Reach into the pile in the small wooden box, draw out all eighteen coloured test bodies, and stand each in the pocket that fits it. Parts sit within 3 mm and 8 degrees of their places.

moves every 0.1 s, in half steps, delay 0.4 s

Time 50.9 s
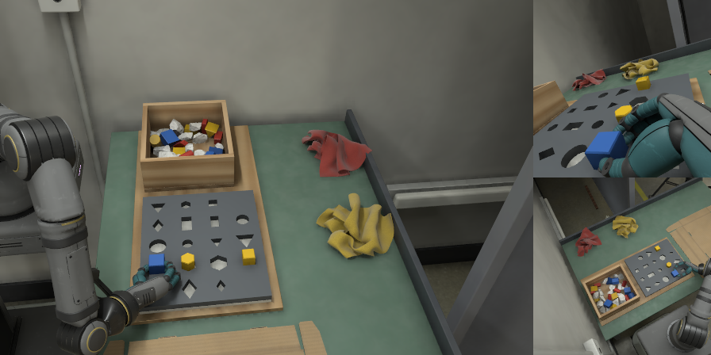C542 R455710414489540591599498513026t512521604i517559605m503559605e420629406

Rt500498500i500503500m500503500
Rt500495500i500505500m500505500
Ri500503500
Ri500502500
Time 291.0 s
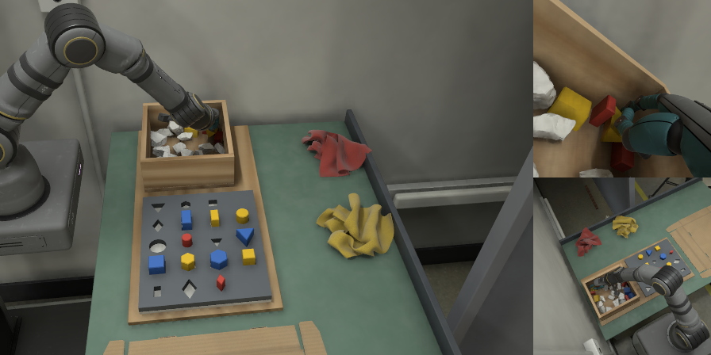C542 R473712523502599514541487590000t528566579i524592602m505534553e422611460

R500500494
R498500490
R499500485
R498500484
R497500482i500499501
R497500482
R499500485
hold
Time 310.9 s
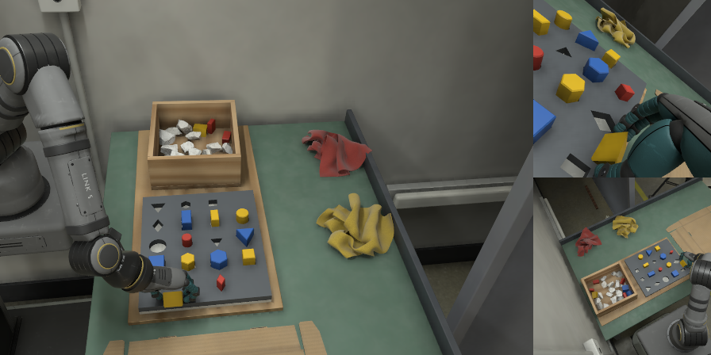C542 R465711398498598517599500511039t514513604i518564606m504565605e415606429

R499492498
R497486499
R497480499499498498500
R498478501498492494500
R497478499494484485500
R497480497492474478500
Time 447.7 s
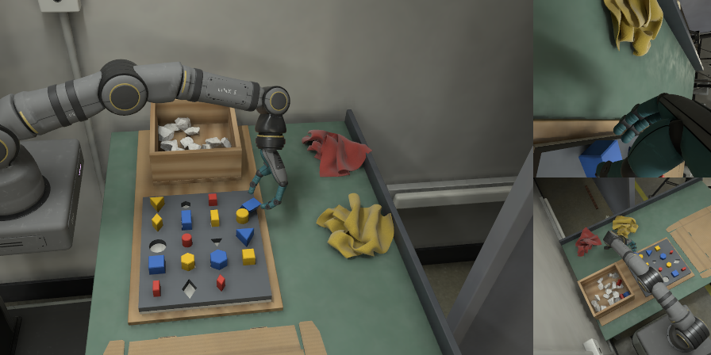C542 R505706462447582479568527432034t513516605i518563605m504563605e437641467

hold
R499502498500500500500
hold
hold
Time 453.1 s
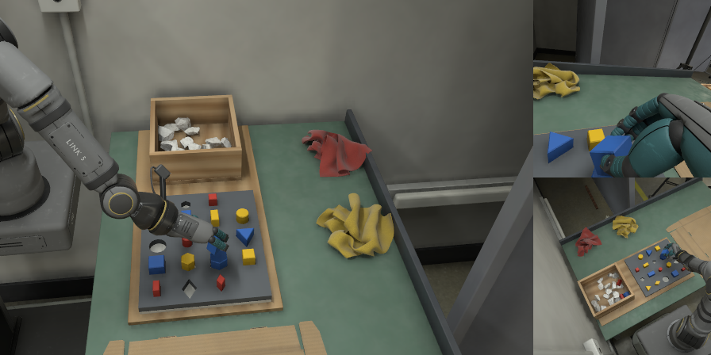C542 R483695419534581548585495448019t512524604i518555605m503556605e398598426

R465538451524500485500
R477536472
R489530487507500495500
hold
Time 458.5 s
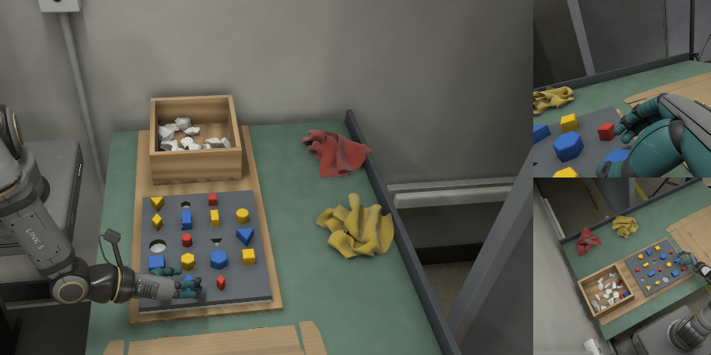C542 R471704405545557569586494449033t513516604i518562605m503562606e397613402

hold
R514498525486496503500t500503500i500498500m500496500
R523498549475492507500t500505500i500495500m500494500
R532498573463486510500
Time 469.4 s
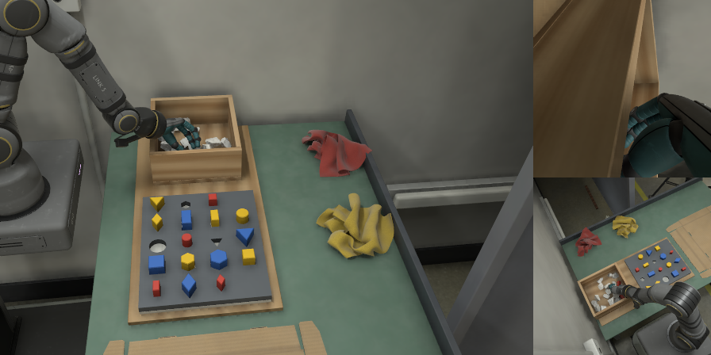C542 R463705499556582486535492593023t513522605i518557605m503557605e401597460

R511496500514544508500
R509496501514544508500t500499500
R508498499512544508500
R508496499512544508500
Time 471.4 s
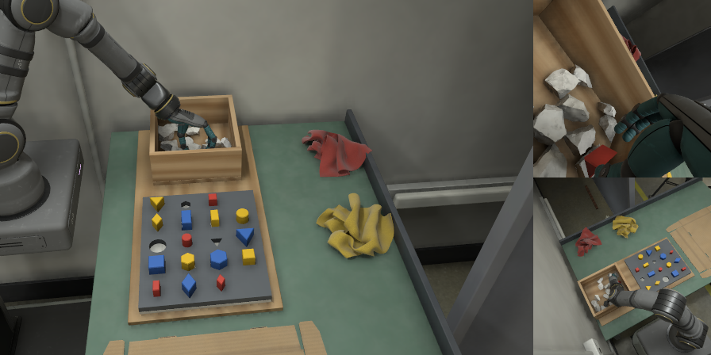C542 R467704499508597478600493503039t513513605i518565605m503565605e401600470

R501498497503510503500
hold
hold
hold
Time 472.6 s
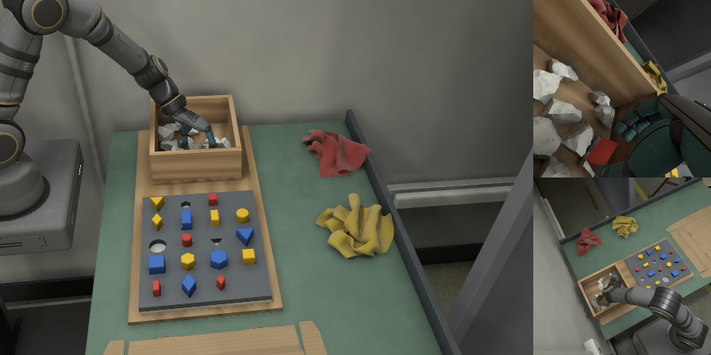C542 R467705498496598481597499475039t513513605i518565605m503565605e404602472

R500524496
hold
R501510497
hold
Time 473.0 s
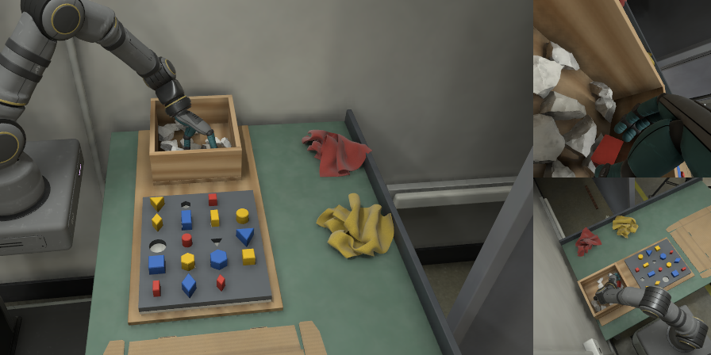C542 R468708498493595468594496467039t513513605i518565605m503565605e408608478

hold
hold
R501500497
R500500496
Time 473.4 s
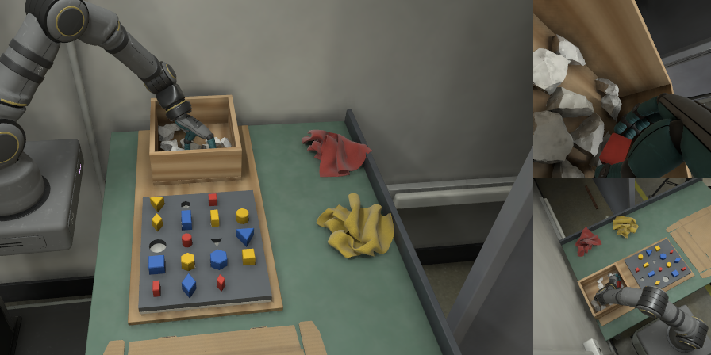C542 R468711497493594468594495467039t512513605i518565605m503565605e409610479

hold
R499500496
R499500496t501501499
hold
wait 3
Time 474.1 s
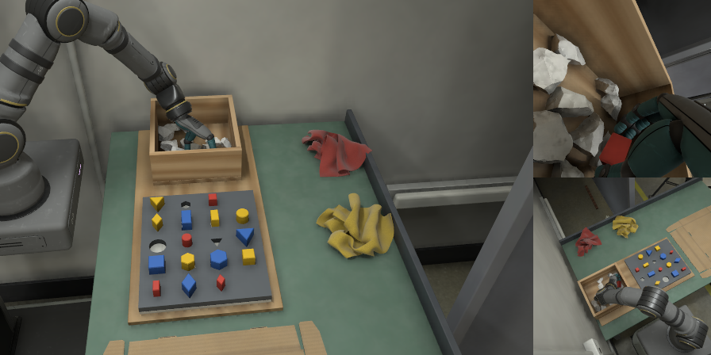C542 R468711497493594468594495467040t512513605i518565605m503565605e409610479

hold
R501500497t501500501
hold
Rt500500501
Rm500501500
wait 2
Ri500495500m500496500
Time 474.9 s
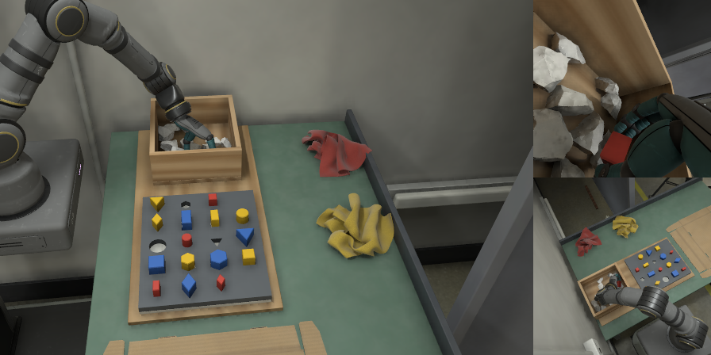C542 R468711497493594468594495467039t513513605i518565605m503565605e409609479

hold
Ri500495500m500495500
Ri500495500m500495500
Ri500495500m500495500
Ri500497500m500498500
Rt500506499m500501500
Rt501511498i500497499m500500499
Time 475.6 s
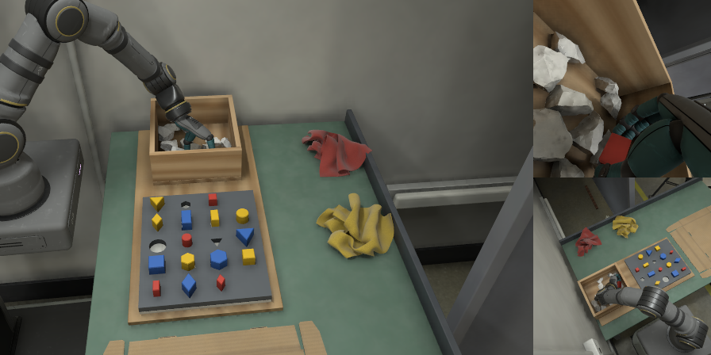C542 R468711497493594468594495467035t513513605i518561605m503561605e409609479

Rm500499499
Rt501510498i500494498m500496499
Rt500509499
hold
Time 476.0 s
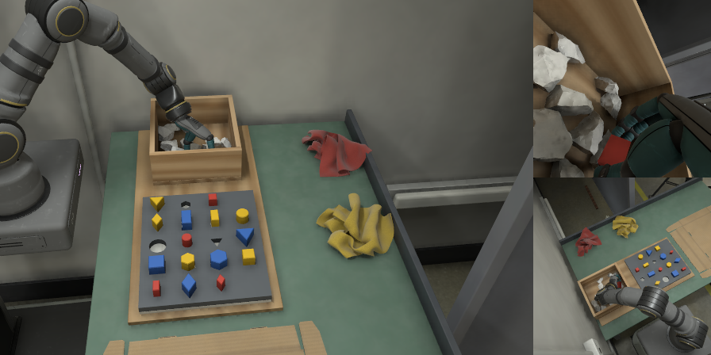C542 R468711497493594468594495467033t513512605i518558606m503559605e409609479

hold
R502494499
R501486504
R501468508498498501500
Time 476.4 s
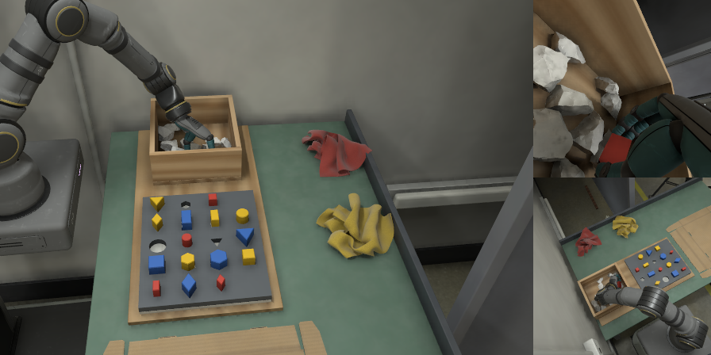C542 R468711497493594468594495467032t513515604i518559605m503560605e409609479

R502452510499496503500
R504434509497486508500
R507424508493476511500
R511420502489468517500
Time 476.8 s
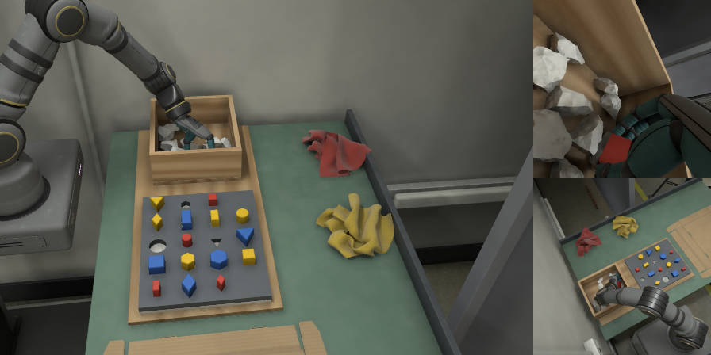C542 R468711497493594468594495467032t513514604i518558605m503559605e409609479

R513420495488464519500
R517430487484462521500
R518442480481464522500
R525456471479464523500
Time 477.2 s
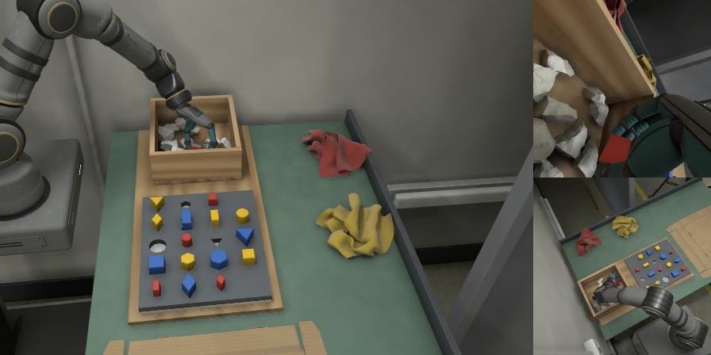C542 R468702499493594466596497472032t513514605i518558605m503559605e407606475

R531468463477466524500
R534478449475466520500
R537490435475466518500
R542498418477464513500
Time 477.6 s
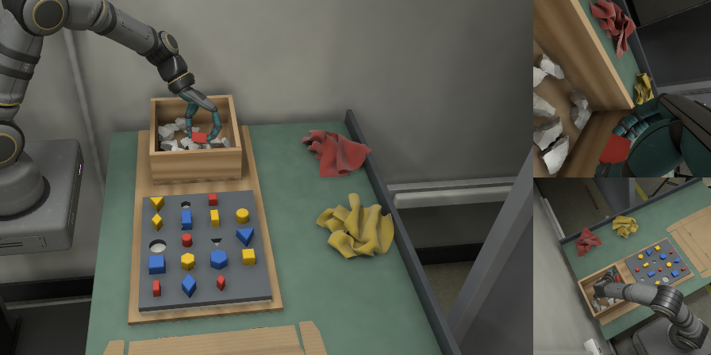C542 R470691497490590457599506491032t513514605i518558605m503559605e404601470

R545506404480462510500
R545514393487462505500
R544520385493462503500
R538526381500464500500
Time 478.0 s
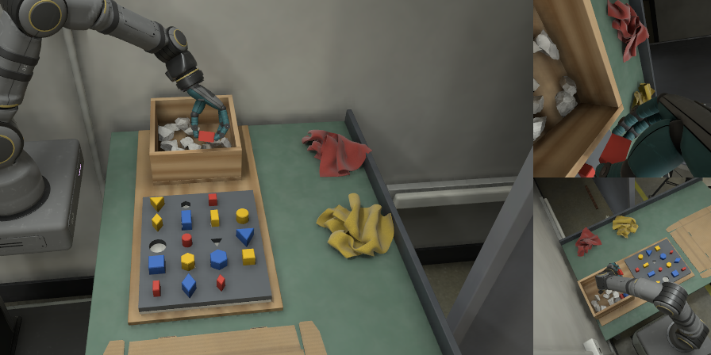C542 R474687492489583446598516506032t513514605i518558605m503559605e405601466

R534528376504466499500
R530528375508466499500
R530528375512466498500
R532526375515468499500
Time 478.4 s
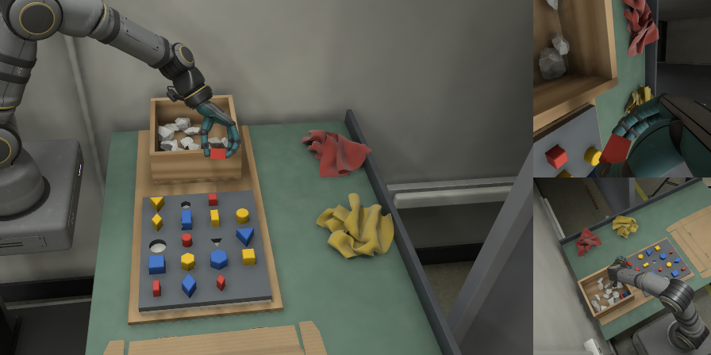C542 R482688475499577436594523525032t513514605i518558605m503559605e405599461

R531524377516468498500
R526522392517472500500e519506444
R522520411515476499500e520510422
R519516425513482500500e517514404
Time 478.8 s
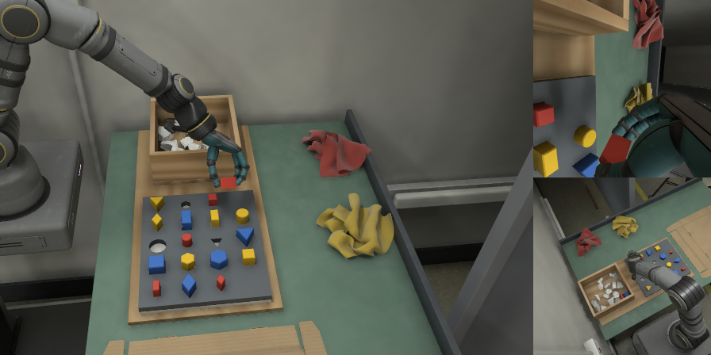C542 R488692456511578439588521543032t513514605i518558605m503559605e404597454

R521514426515482499500
R524512412516480498500e512526395
R531514394521476499500
R533516383523474498500
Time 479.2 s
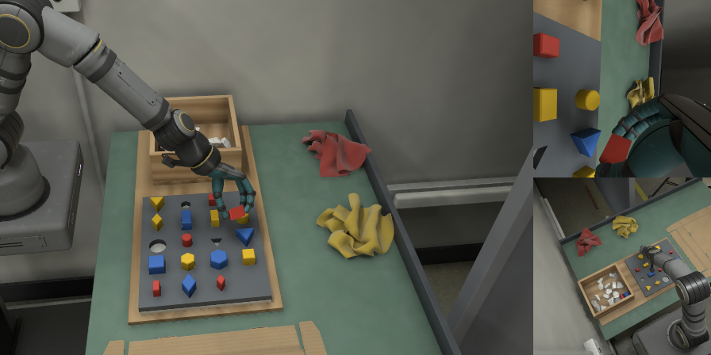C542 R493696439520583448580517558032t513514605i518558605m503559605e407598446

R535520378525474499500
R533524378525474499500
R528528387522476502500t502510499i499494499
R519534414518480502500
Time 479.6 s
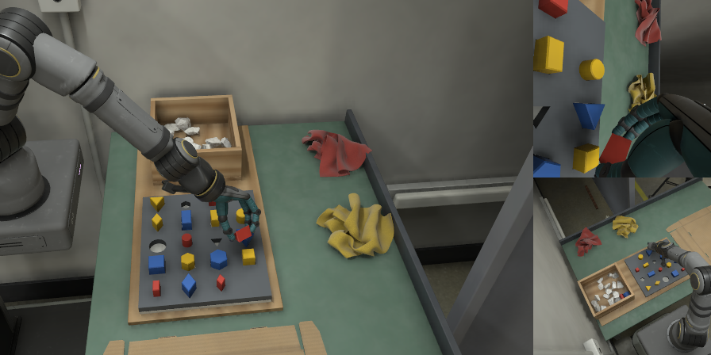C542 R497699427525587457573512567032t513514605i518558605m503559605e409601431

R512538446
R505538474
R503532492502498499500
Re501516485
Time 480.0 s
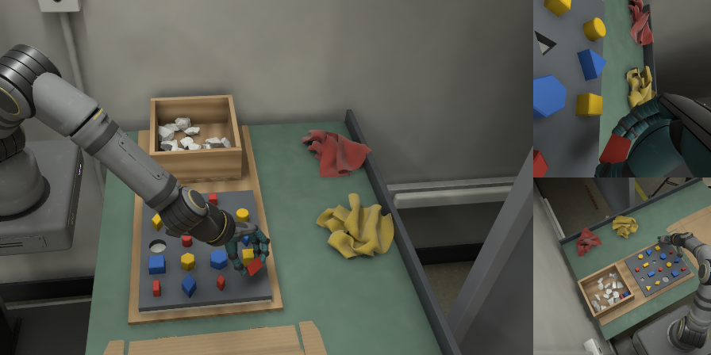C542 R502702409530591473563502577032t513515605i518558605m503559605e415610419

Rt499509499
hold
R500500500
hold
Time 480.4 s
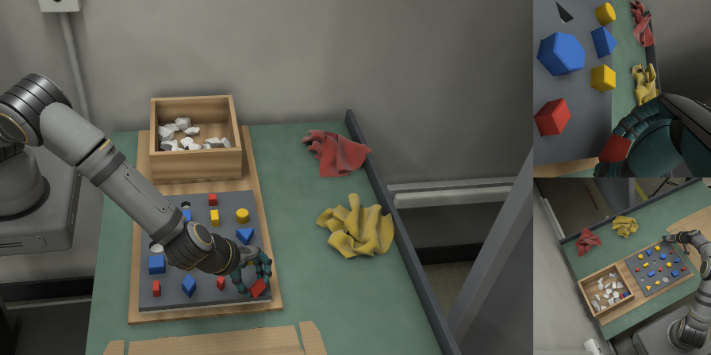C542 R504708403531593479559499581031t514515605i517559605m503559605e418618414

hold
hold
hold
R501500502
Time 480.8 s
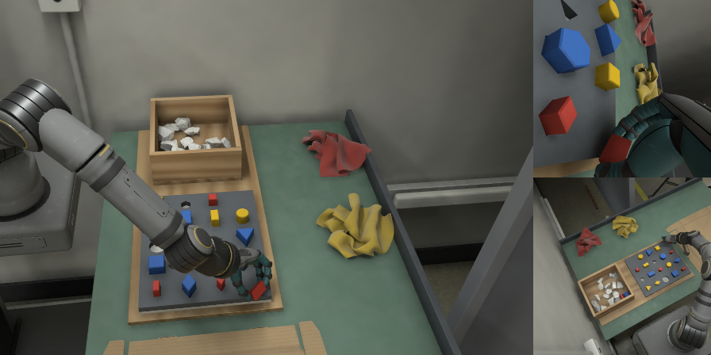C542 R504709403531593479559498581031t513515605i517558605m503559605e418619412

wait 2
R499502503501500502500
R498506501501502504500
R498508501
R498510501501502504500
R498510501501502504500
R498510501
hold
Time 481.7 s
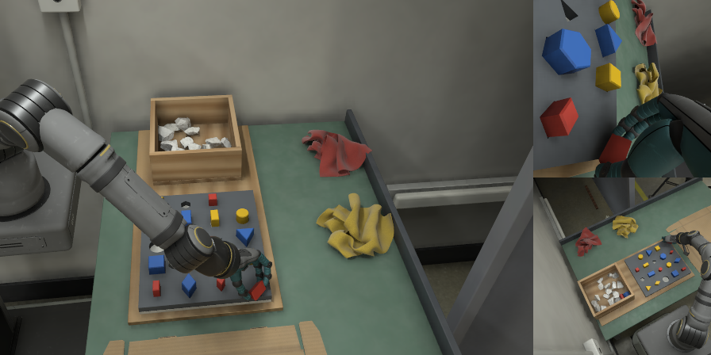C542 R504710403530593479559499580031t513515605i517558605m503559605e418619412

hold
hold
hold
R498502501
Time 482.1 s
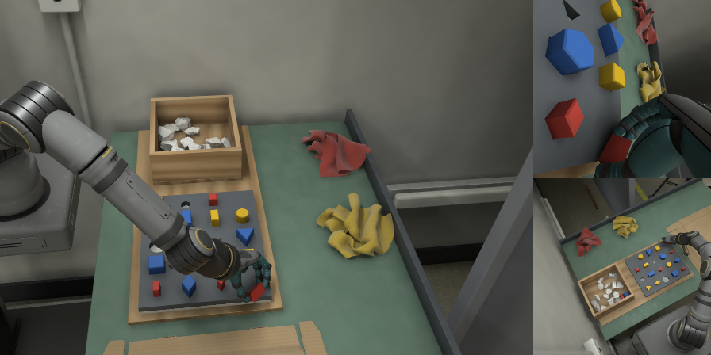C542 R503711403528594480560499580031t513514605i517558605m503559605e419619413

R498500501
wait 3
Rt500505499i500497499m500498499
Rt500499500i499500500m500499500
Ri500501500m500501500
Rt500499500i500502500m500502500
Rt500499500i500503500m500503500
Rt500497500i500504500m500504500
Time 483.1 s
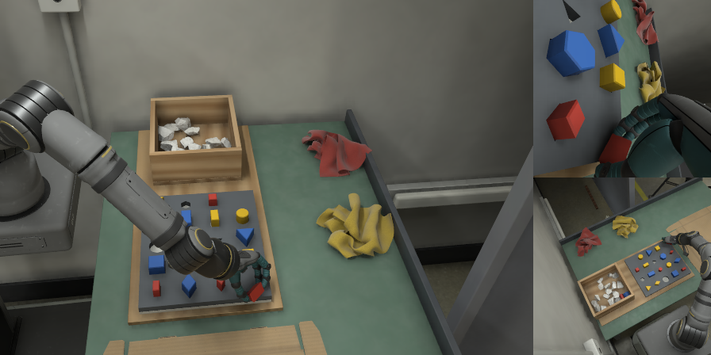C542 R503711403528594480560499580032t513514605i517558605m503559605e418619413

Rt500495500i500509500m500507500
Rt500498500i501510500m500506500
Ri501509500
Rt500501500i501505500
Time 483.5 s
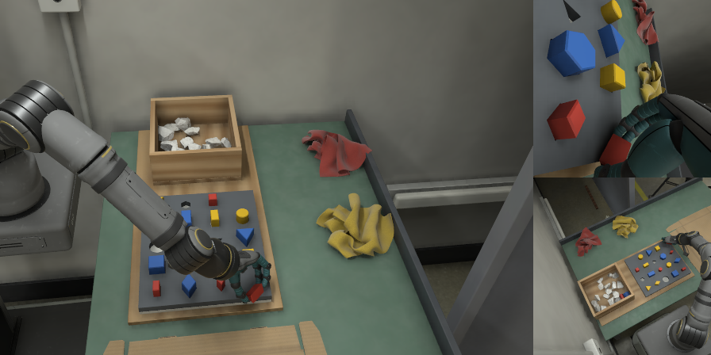C542 R503711403528594480560499580036t513512605i517560605m503561605e418619413

Ri501502500
hold
Ri501499500
hold
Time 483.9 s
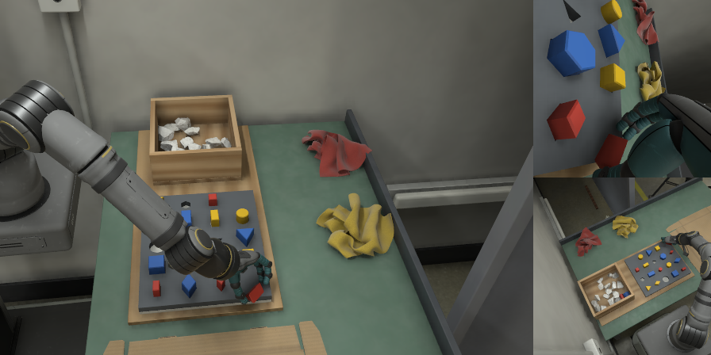C542 R503711403528594480560499580047t513509605i517570605m503567605e418619413

Ri500498500
hold
Ri500497500
R500496500
R502486499i500497501
R502472499
R501456497503502501500i499500500
R498454494508508503500
R495464493517516506500
R493478492527524509500
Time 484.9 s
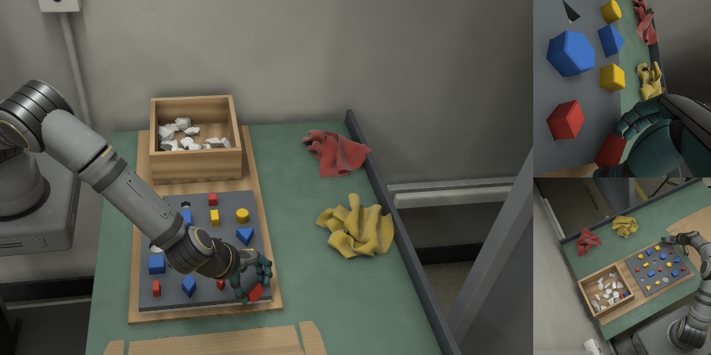C542 R503711403528594480560499580045t513510605i518568605m503568605e418619413

R491488488534528511500
R491492488537530512500
R493496488537532514500
R493496488535532514500
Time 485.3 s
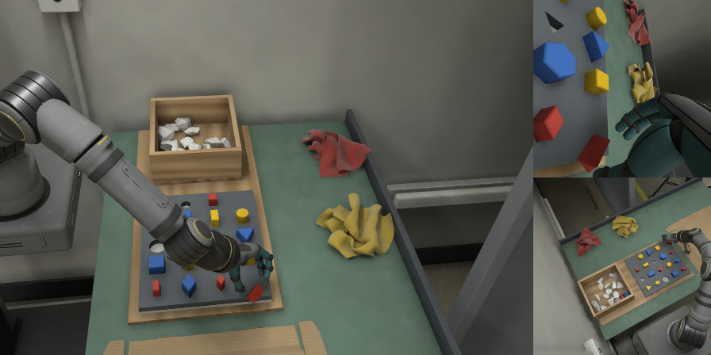C542 R503705403526595482563497578045t513510605i517568605m503568605e417616414

R492496486537532514500
R491496486537532512500
R491496486537532512500
R491496488535530513500
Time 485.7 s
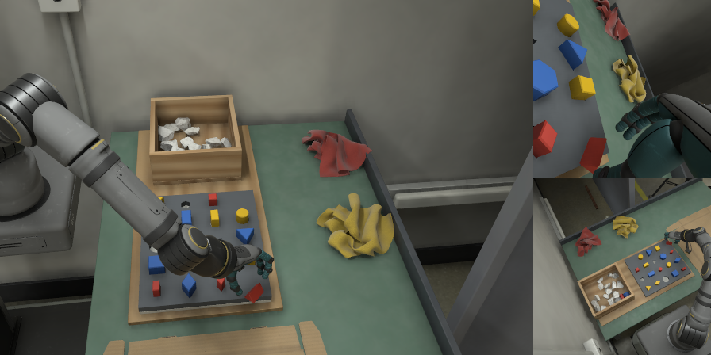C542 R501703402519598496574488566045t513510605i517568605m503568605e417617413

R491498488535530513500
R493498488535530513500
R493500488537532512500
R493500488537532512500
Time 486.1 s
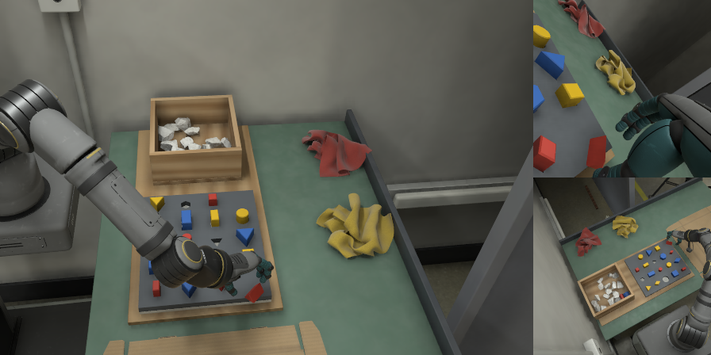C542 R500703400512598513585483549045t513510605i517568605m503568605e416618411

R493502488537532512500
R495502487537532512500
R495504487535532513500
R496504489537530512500
